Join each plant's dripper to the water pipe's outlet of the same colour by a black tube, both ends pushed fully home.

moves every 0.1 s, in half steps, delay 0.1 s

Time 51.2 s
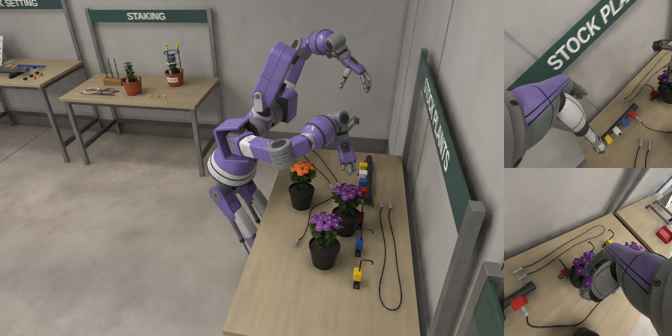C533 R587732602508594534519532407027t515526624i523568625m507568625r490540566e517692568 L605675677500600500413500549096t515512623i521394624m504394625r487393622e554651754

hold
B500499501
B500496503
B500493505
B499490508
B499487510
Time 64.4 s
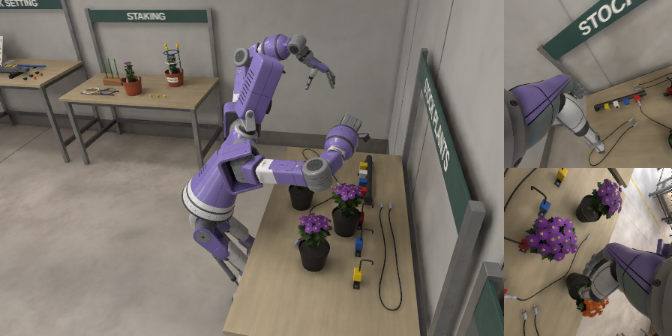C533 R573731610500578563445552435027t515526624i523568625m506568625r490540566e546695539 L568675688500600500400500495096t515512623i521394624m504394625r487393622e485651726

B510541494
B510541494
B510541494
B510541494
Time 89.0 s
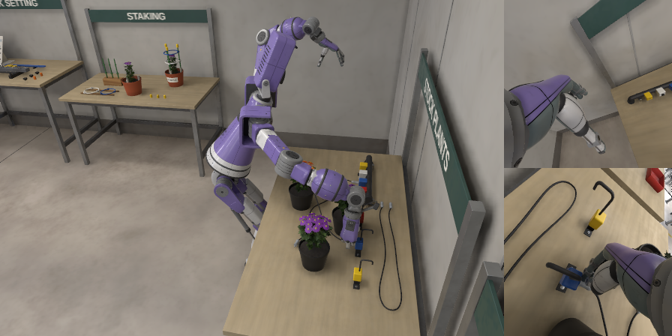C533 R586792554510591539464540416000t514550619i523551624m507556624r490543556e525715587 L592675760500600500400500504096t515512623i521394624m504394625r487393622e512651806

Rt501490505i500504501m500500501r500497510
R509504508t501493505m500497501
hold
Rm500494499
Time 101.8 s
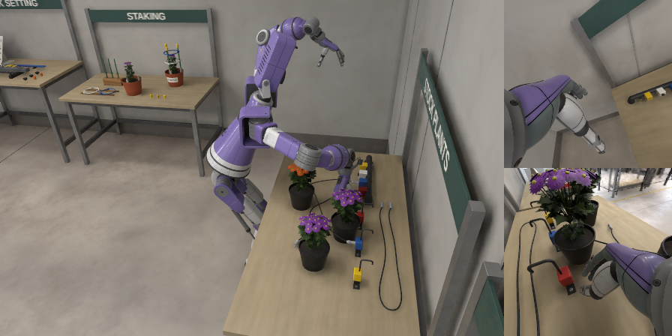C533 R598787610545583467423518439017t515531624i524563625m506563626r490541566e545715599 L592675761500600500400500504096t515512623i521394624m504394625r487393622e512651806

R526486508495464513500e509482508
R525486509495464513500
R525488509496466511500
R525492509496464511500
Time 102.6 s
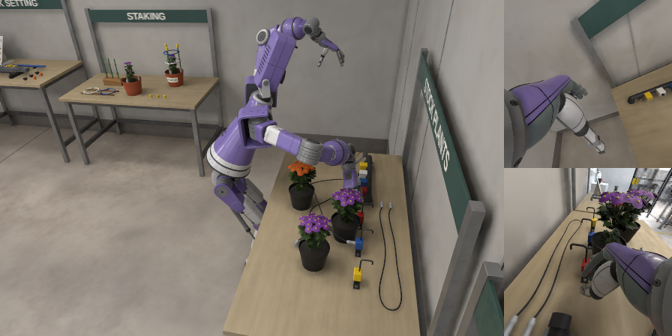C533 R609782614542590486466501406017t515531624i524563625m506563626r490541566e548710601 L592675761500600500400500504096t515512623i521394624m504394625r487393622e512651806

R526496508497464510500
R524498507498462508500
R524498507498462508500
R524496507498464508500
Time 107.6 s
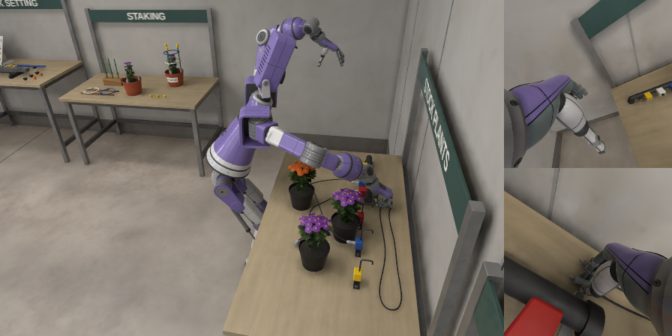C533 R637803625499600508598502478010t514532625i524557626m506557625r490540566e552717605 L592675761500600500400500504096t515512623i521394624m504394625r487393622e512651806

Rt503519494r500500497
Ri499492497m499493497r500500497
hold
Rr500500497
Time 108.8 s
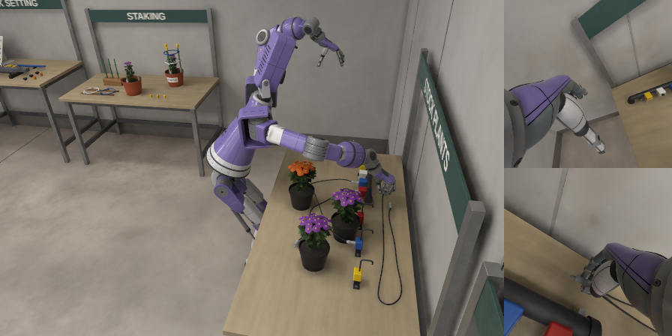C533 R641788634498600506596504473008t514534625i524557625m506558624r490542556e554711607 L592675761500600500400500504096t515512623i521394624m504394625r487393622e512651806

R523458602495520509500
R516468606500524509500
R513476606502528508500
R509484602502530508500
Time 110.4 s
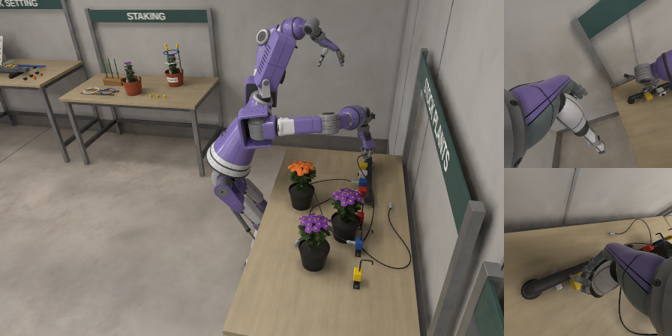C533 R630776698489595530534532412008t514534625i524557625m506558624r490542556e575706654 L592675761500600500400500504096t515512623i521394624m504394625r487393622e512651806

R458506522510536503500t503516495i498491497r500501500
R457510519510538503500
R458516513510536503500
R463522504508536502500e500508484
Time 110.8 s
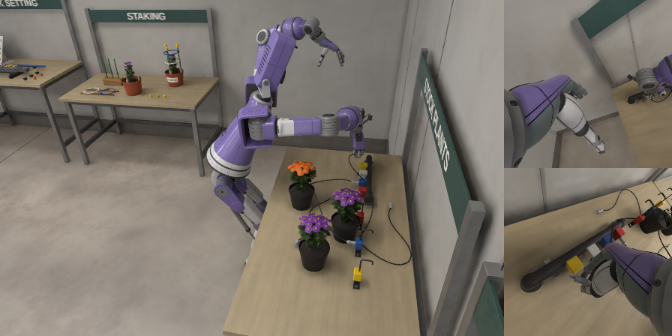C533 R622777703496592539510539409008t514534625i524557626m506558624r490543556e575707652 L592675761500600500400500504096t515512623i521394624m504394625r487393622e512651806

R466528499508536502500e497508480
R468534491507536504500
R472540484505536503500
R485544482506532501500
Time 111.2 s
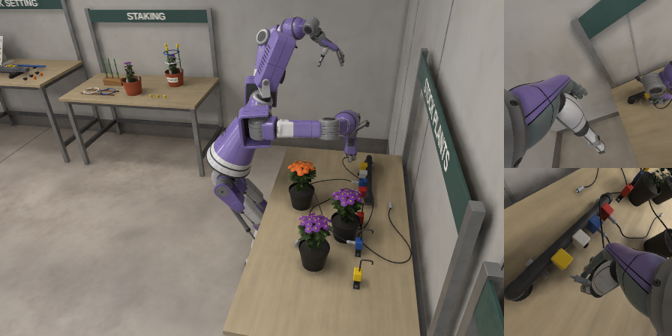C533 R614785702507590544482544412008t514534625i524557626m506558624r490543556e574711646 L592675761500600500400500504096t515512623i521394624m504394625r487393622e512651806

R495544484507528499500
R504538489504520500500
R510530494503512499500
R507518499503506499500
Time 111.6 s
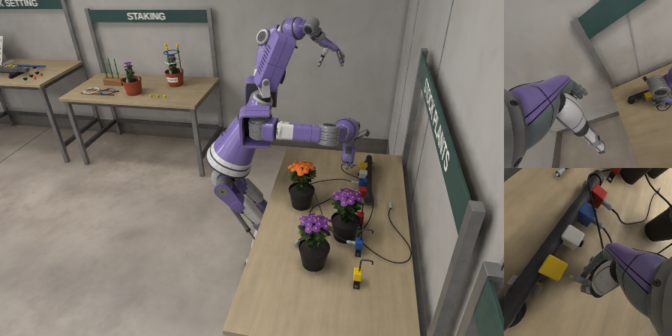C533 R615793699514588545468548418008t514534625i524557626m506558624r490543556e573716644 L592675761500600500400500504096t515512623i521394624m504394625r487393622e512651806

hold
hold
hold
R504498500499508493500
R509498500498514487500
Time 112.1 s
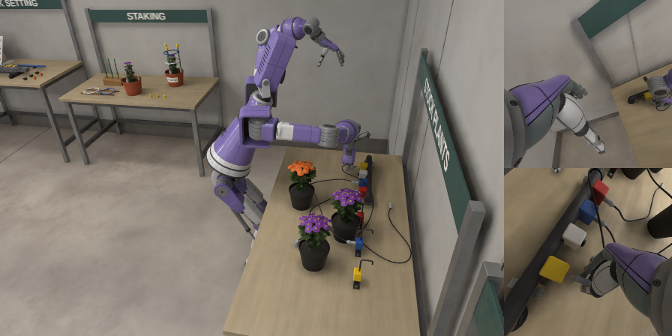C533 R615794699515588546468548419008t514534625i524557626m506558624r490543556e573716643 L592675761500600500400500504096t515512623i521394624m504394625r487393622e512651806

R512498500496510491500
R513500498497504496500
R514500496i497490496
R511500497
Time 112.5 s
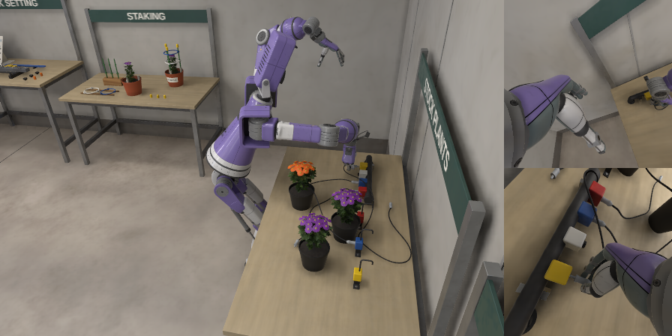C533 R618793699523587543465549420008t514534625i524557626m506558624r490543556e573716644 L592675761500600500400500504096t515512623i521394624m504394625r487393622e512650806

R508498498
hold
hold
hold
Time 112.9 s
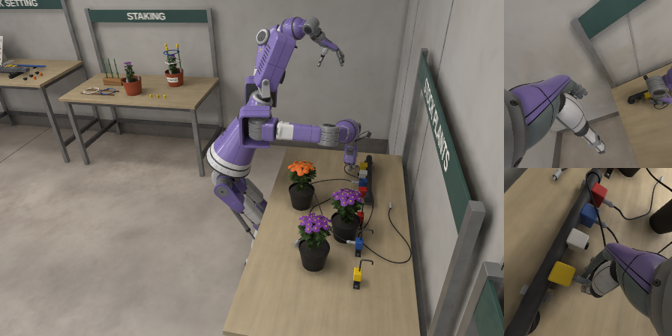C533 R619793699523587543465549420008t513534625i523557625m505558624r490543556e573716644 L592675761500600500400500504096t515512623i521394624m504394625r487393622e512651806

R505500498t506526490i498486494m500488494
R510500499t507537482i497480491m500483491
R514498499t508538481i497480490m499482490
R517498498m498483491
R520496497
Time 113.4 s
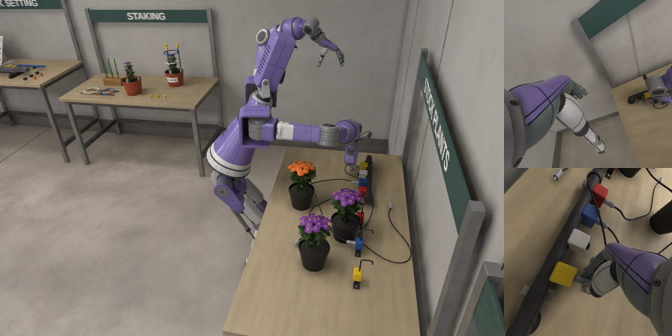C533 R620794698523587543465548420007t514534625i525556625m510557624r490543556e573716645 L592675761500600500400500504096t515512623i521394624m504394625r487393622e512651806

R520496497
hold
R516496500
R517496498
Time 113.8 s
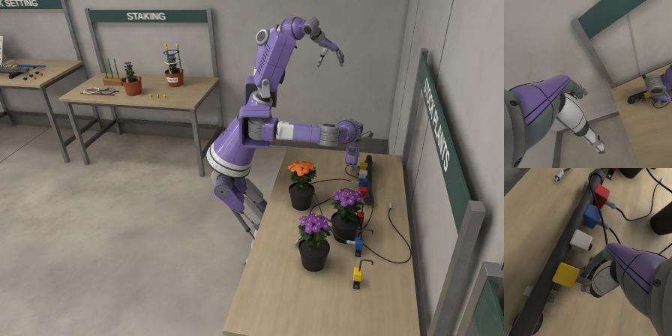C533 R621794698522588543465548420007t514535624i525556625m508558624r490543556e573717646 L592674761500600500400500504096t515512623i521394624m504394625r487393622e512651806

R517496498
Rt506539479i495483492
R517496498
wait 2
R504500500501500498500t503520492i497491496m498491496
R504498500t500499500i500499500m500499500
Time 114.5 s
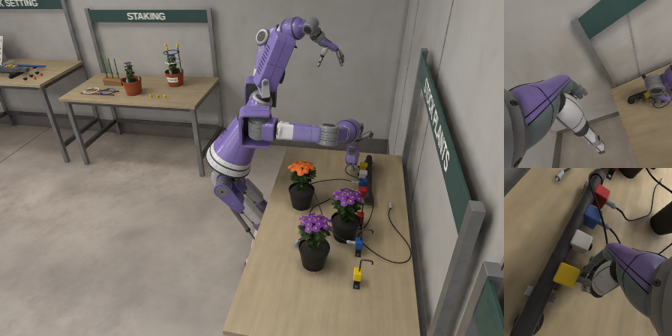C533 R621794698522587543465548420007t513536624i525557625m508559625r490543556e574717646 L592675761500600500400500504096t515512623i521394624m504394625r487393622e512650806

Ri500501500m500501500
R504494500499500497500t500499500i500501500m501501500
R497480494t500499500i500502500m500501500
R490464485499496497500t500498500i500502500m500501499
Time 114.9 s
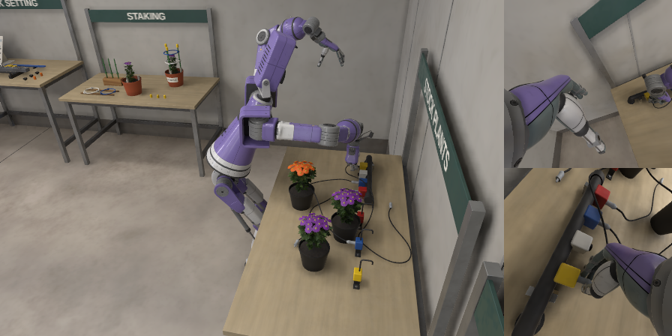C533 R621792698523587543465549420012t513534624i525559625m509562625r490543556e573715645 L593675761500600500400500504096t515512623i521394624m504394625r487393622e512651806

R490452476497486498500t501492500i500508500m499507499r500499504
R495452472491476500500t502492500i499508500m499507500r500498506
R503458474488470498500m498504501r500497507
R508468477487466495500t501498500i499502500r500499505
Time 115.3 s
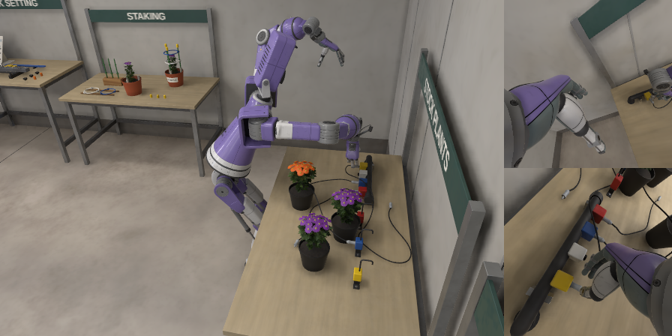C533 R620783693519589542476546414025t514527624i525567625m508568625r490541561e572710640 L592675761500600500400500504096t515512623i521394624m504394625r487393622e512651806

R513474477487466495500m499500500r500500504
R514478471487468495500i499500500
R515482465489466496500
R515488460489466496500
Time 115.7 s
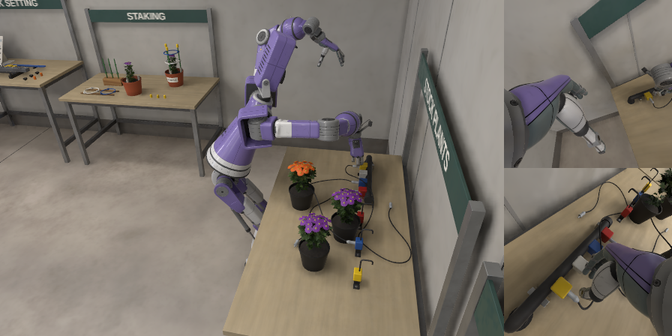C533 R622778687513592537500538407027t514526624i524568625m506568625r490541565e572705638 L592675761500600500400500504096t515512623i521394624m504394625r487393622e512651806

R516490459489466496500
R519490458490466497500
R523494451490466497500
R526498446490466497500
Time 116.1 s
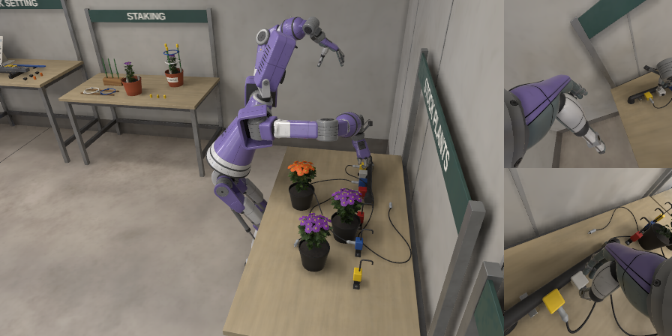C533 R626776678506594533525530408027t514526624i524568625m506568625r490541566e569703632 L592675761500600500400500504096t515512623i521394624m504394625r487393622e512651806

R527504444490466497500
R527506444490466497500
R524508440489464496500
R524510438489464496500e484498471
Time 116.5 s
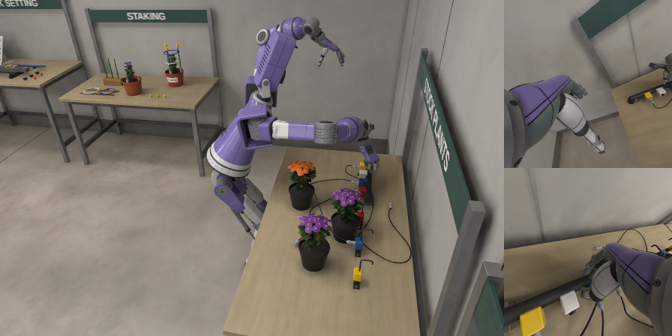C533 R632777664500597525551522417027t514526624i524568625m506568625r490541566e566703624 L592675761500600500400500504096t515512623i521394624m504394625r487393622e512651806

R526512434490466497500
R526510437491466495500
R525512439491466495500
R525510439491466495500
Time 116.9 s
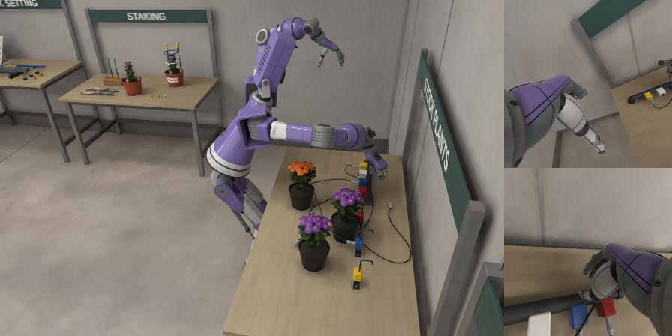C533 R637780650497598518572515432027t514526624i524568625m506568625r490541566e562704618 L592675761500600500400500504096t515512623i521394624m504394625r487393622e512650806

R527510440492466493500
R527510440492466493500
R527512435492464493500
R525510436493464492500
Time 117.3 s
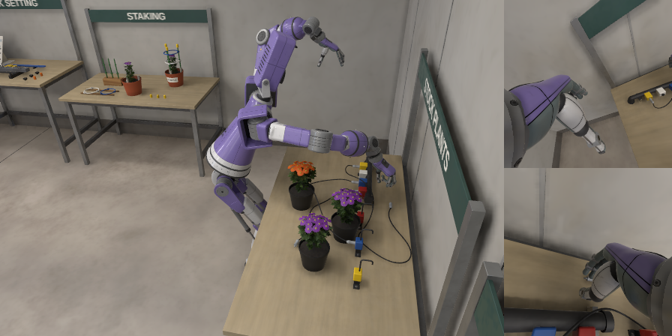C533 R643782636497599511587508452027t514526624i524568625m506568625r490541566e559706613 L592675761500600500400500504096t515512623i521394624m504394625r487393622e512650806

R523506439493466492500
R522506446495470493500
R517506457497476494500
R511506469497484494500
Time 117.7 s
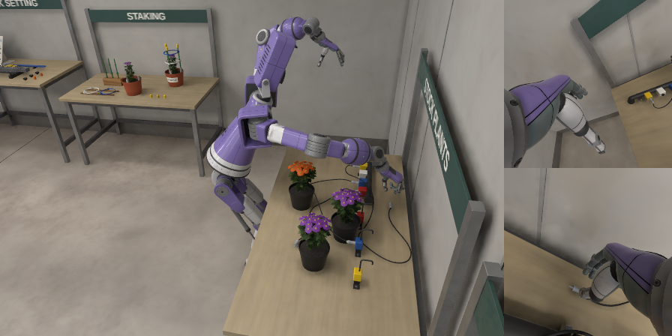C533 R648783624500600507596502472027t514526624i524568625m506568625r490541566e556710609 L592675761500600500400500504096t515512623i521394624m504394625r487393622e512650806

R505502487497492496500
R503500495
hold
hold
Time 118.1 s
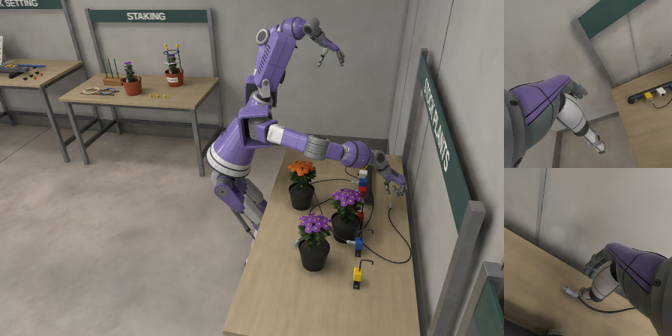C533 R649784623501600506597500475027t514526624i524568625m506568625r490541566e556710609 L592675761500600500400500504096t515512623i521394624m504394625r487393622e512650806

R497520501502500501500
R496544500501500503500
R493566501500500504500
R495572502e513530517
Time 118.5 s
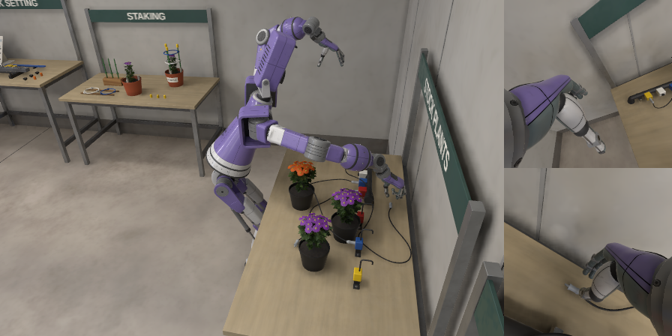C533 R648790622500600507597502475027t514526624i524568625m506568625r490541566e556713609 L592675761500600500400500504096t515512623i521394624m504394625r487393622e512650806

R497562501
R498544499
R500528500500500500500
R500520500
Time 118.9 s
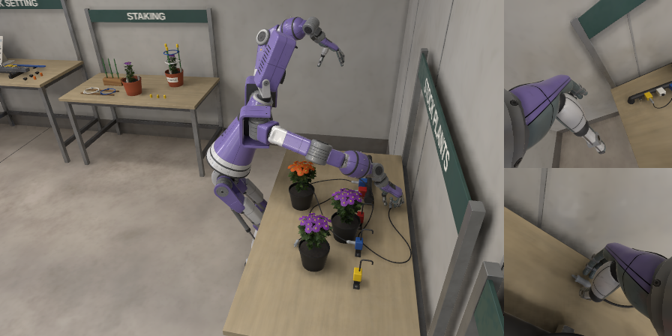C533 R647801623499600507597502476027t514526624i524568625m506568625r490541566e558718613 L592675761500600500400500504096t515512623i521394624m504394625r487393622e512651806

hold
R500504500
Rm500501501
hold
Rt501503500i500498500m500499501
R498506499t501505500i500495500m500497501
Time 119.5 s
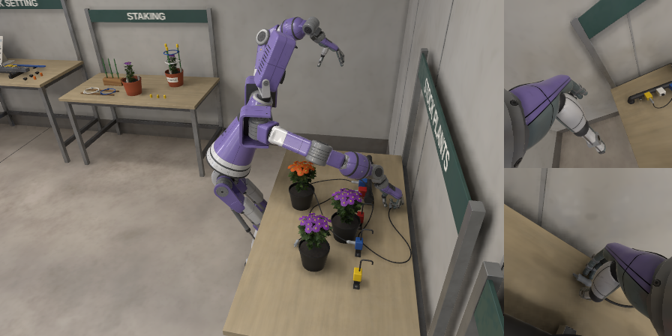C533 R648803623499600507597502476026t514526624i523567625m506567625r490541566e559720613 L592675761500600500400500504096t515512623i521394624m504394625r487393622e512651806

R497506496m500496501
Rt500504500i500495500m500496500
Rt500504500i500495500m500495500
Rt500504500i500495500m500496500
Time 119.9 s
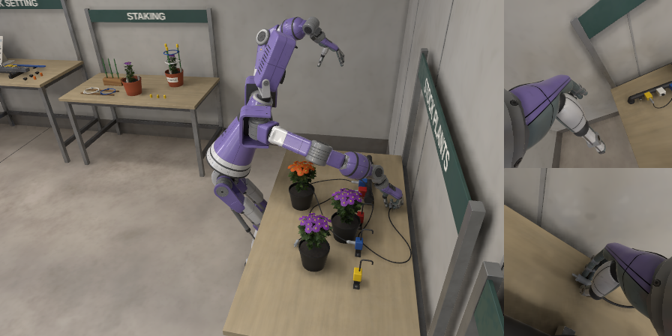C533 R648803622500600507597502476015t515532624i524561625m506562625r490541566e559720613 L592675761500600500400500504096t515512623i521394624m504394625r487393622e512651806

Rt500504500i500495500m500496501
Rt500499500m500496501
Rt500501499i500498499m499500500
R496508500t501508498i499497499m500498499r500500499
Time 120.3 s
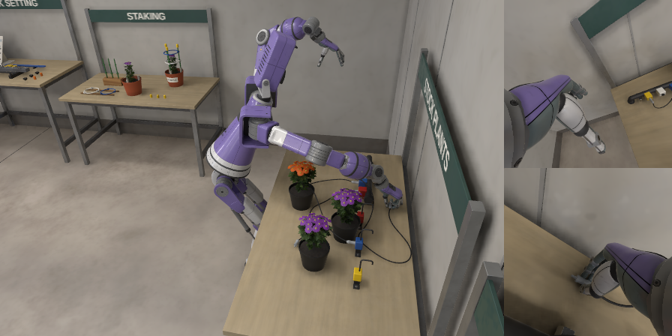C533 R648802622500600507597502476012t515531625i524558626m506559625r490541566e559720613 L592675761500600500400500504096t515512623i521394624m504394625r487393622e512651806

Rt501516496i499495498m500497498r500500497
R497504498t502518495i499493498m500494498
R495490497t502515495i499492497r500500497
R495470497t502515495i498491497m499492497r500500497
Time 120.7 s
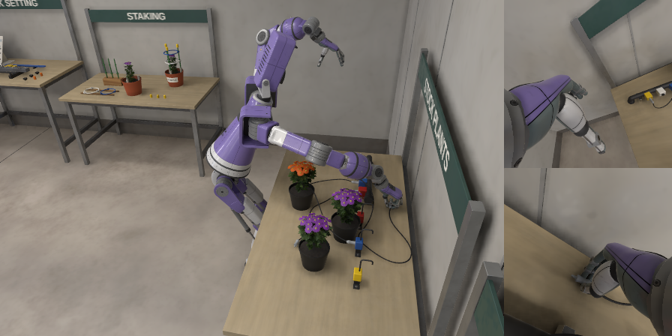C533 R647802622499600507597502476009t515535624i524558626m506560625r490541563e558719613 L592675761500600500400500504096t515512623i521394624m504394625r487393622e512651806

R497446496503506504500
R497432496504512505500r500500497
R495430497507520508500
R490434494509528512500m500493497r500501497
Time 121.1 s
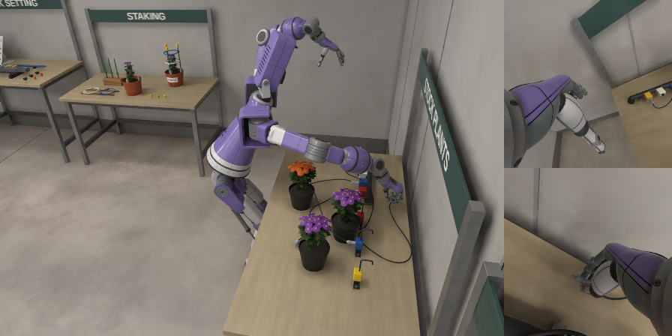C533 R646791621497600509595505470009t515535624i524558626m506559625r490541559e557714610 L592675761500600500400500504096t515512623i521394624m504394625r487393622e512651806

R486440492511530513500
R485440489512530511500
R485442489512530511500r500501498
R485444489512528511500
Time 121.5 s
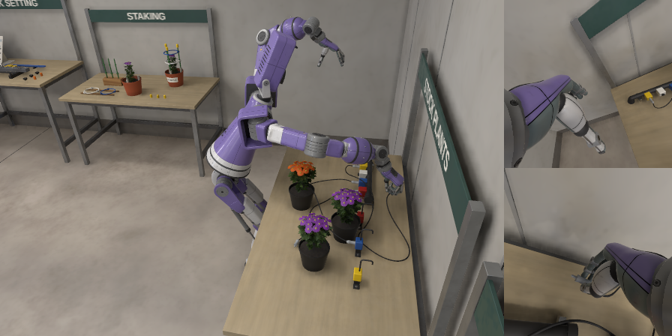C533 R643777620492598519584517449009t515535624i524558626m506559625r490542557e555706608 L592675761500600500400500504096t515512623i521394624m504394625r487393622e512651806

R487446490513528510500
R487448490511526509500e494470499
R491460492508520507500
R496472495507514504500
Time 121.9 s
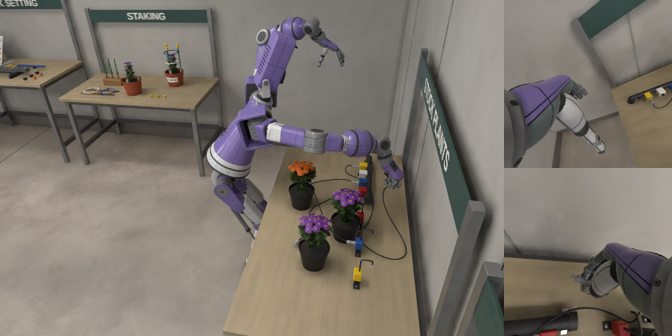C533 R640766618491595529572526436009t515535624i524558626m506559625r490543555e554701608 L592675761500600500400500504096t515512623i521394624m504394625r487393622e512650806

R497488498
hold
R500500500
hold
hold
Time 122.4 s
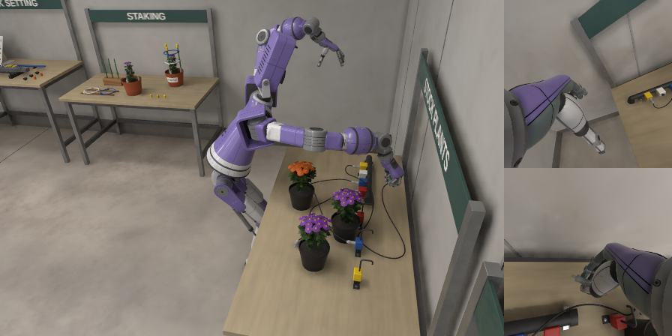C533 R640764618491595531570528435009t515535624i524558626m506559625r490543555e553700607 L592675761500600500400500504096t515512623i521394624m504394625r487393622e512651806

B500498499
B500494498
B499489496
B499484494
B499480493
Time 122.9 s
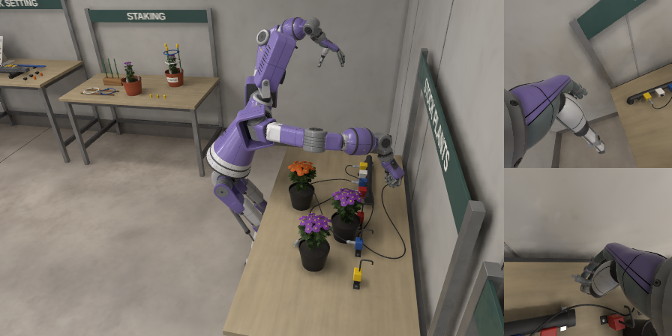C533 R639764615491595531570528434009t515535624i524558626m506559625r490543555e553700605 L593675758500600500400500504096t515512623i521394624m504394625r487393622e513651803

B499476492
B499473491
B499470489
B498467488
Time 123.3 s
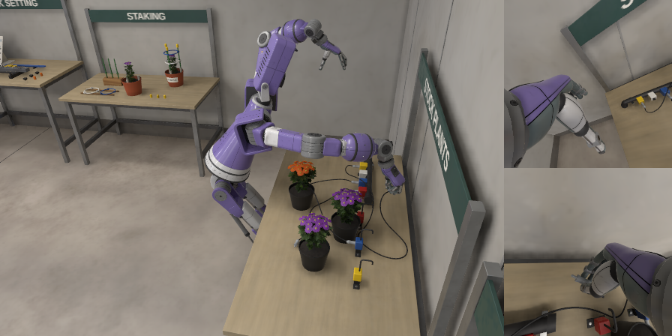C533 R636764602491595531568528433009t515535624i524558626m506559625r490543555e549700593 L593675746500600500400500507096t515512623i521394624m504394625r487393622e514651793

B498464487
B498463487
B498462486
B498463486
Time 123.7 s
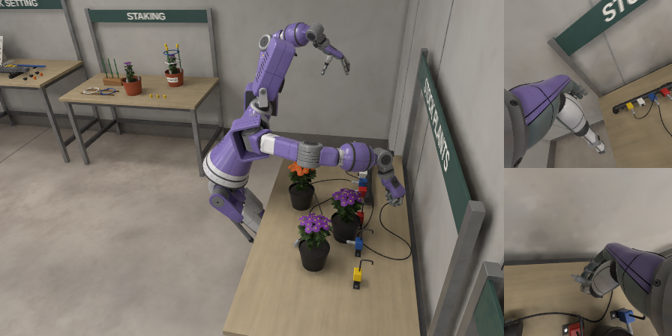C533 R630764581493595531566528430009t515535624i524558626m506559625r490543555e543700576 L593675726500600500401500510096t515512623i521394624m504394625r487393622e516651777

B498462486
B498462487
B498463487
B498465487
